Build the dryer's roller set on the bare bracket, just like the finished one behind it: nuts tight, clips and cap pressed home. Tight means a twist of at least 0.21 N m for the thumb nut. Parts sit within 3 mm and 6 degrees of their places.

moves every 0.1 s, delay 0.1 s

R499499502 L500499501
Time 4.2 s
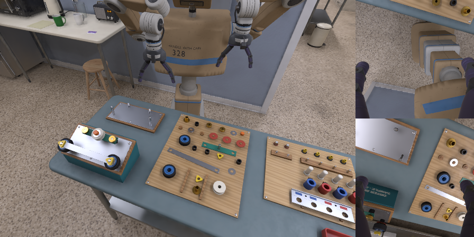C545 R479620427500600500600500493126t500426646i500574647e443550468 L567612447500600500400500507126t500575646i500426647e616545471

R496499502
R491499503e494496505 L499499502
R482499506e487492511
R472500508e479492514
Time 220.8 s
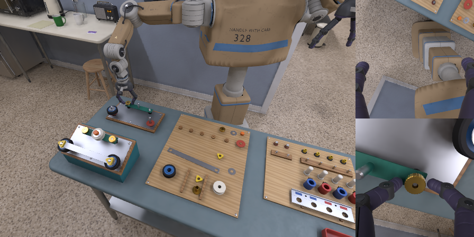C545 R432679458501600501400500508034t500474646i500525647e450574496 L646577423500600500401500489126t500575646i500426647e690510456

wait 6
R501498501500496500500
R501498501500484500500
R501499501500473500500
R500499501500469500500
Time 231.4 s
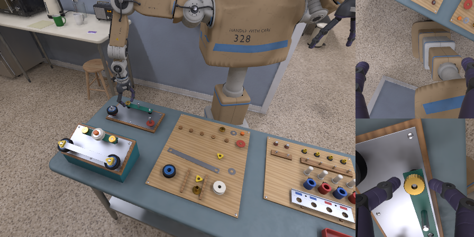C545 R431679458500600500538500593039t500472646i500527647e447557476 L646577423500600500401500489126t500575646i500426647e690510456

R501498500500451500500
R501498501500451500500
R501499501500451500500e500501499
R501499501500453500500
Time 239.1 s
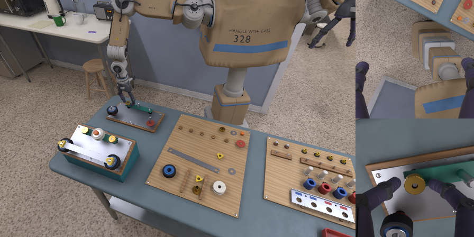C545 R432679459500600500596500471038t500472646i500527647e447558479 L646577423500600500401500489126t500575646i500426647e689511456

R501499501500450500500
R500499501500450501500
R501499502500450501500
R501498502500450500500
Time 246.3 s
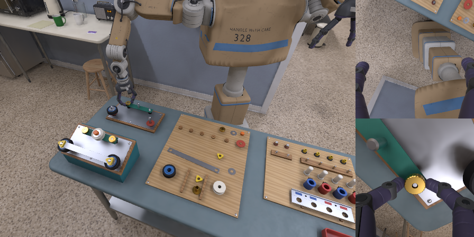C545 R432680459500600500414500450030t500476646i500523647e447564487 L646577423500600500401500489126t500575646i500426647e690510456

R500499501t500496500i500504500
hold
R501498501500498500500
R502498501500490500500
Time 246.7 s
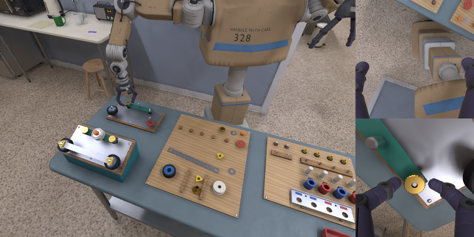C545 R432680459500600500414500449038t500473646i500527647e447564487 L646577423500600500401500489126t500575646i500426647e690510456

R501499501500479500500
R501499501500467500500
R501498501500458500500
R501498501500453500500e500498496
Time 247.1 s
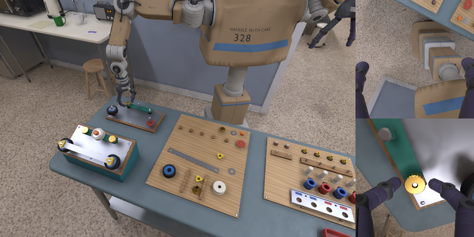C545 R432680459500600500439500420038t500472646i500527647e447562485 L646577423500600500401500489126t500575646i500426647e690510456

R501498501500453500500
R501498501500453500500
R501499501500452500500
R501499501500453500500
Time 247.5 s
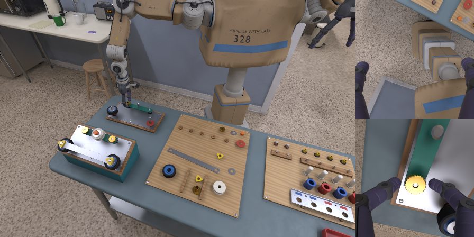C545 R432680459500600500516501401038t500472646i500527647e447561482 L646577423500600500401500489126t500575646i500426647e689511456

R501498501500453500500
R501498501500454500500
R501499501500453500500
R501499501500452500500e500499498
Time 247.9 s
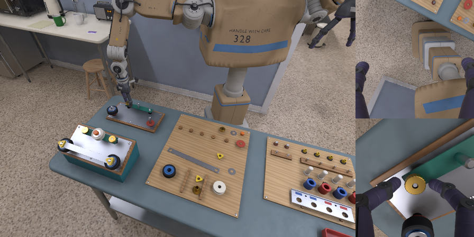C545 R432680459500600500571500430038t500472646i500527647e447559480 L646577423500600500401500489126t500575646i500426647e689511456

R501499502500452500500
R500499502500452500500
R500499501500452501500
R501499500499453501500
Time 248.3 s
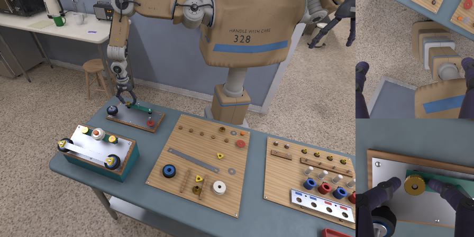C545 R431680459500600500600500504038t500472646i500527647e447559478 L646577423500600500401500489126t500575646i500426647e689511456

R502499501500453500500
R501499502500453500500
R501499501500452500500
R501498500500453500500e500500498
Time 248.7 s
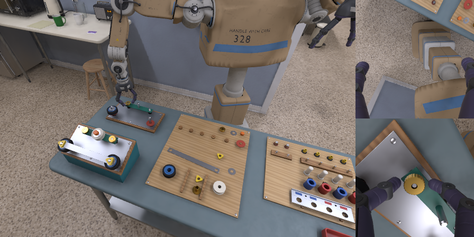C545 R431680459500600500578500562038t500472646i500527647e447558476 L646577423500600500401500489126t500575646i500426647e689511456

R502498501500454500500
R501498501500452500500
R501498501500452500500
R501499501500453500500
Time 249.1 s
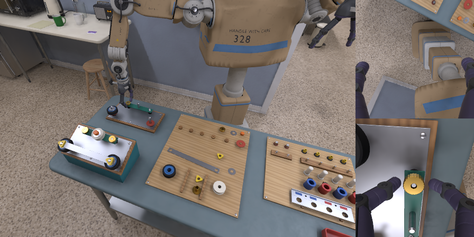C545 R431680458500600500518500598038t500472646i500527647e447557475 L646577423500600500401500489126t500575646i500426647e689511456

R501499501500453500500
R500498501499452500500
R500498501499454500500e500500500
R501498501500463500500
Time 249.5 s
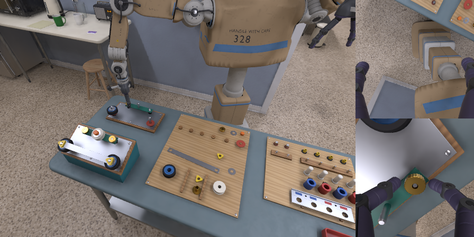C545 R432680458500600500442500581038t500472646i500527647e447557473 L646577423500600500401500489126t500575646i500426647e689511456

R501498501500473500500
R501498501500486500500
hold
R501499502
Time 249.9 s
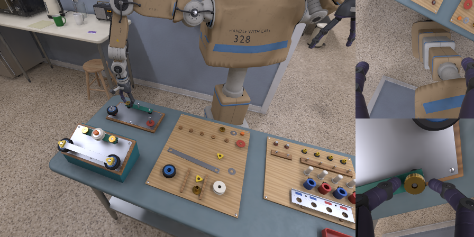C545 R432680458500600500423500564038t500472646i500527647e447556473 L646577423500600500401500489126t500575646i500426647e689511456

R501499502
Rt500505500i500494500
hold
Rt500505500
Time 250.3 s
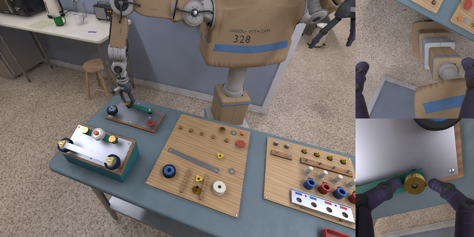C545 R432680458500600500423500564033t500475646i500525647e447556473 L646577423500600500401500489126t500575646i500426647e689511456

Rt500505500i500494500
Rt500505500i500494500
Rt500502499i500497499
Rt500505498i500492497
Rt500508497i500487495
Rt500509497i500487495
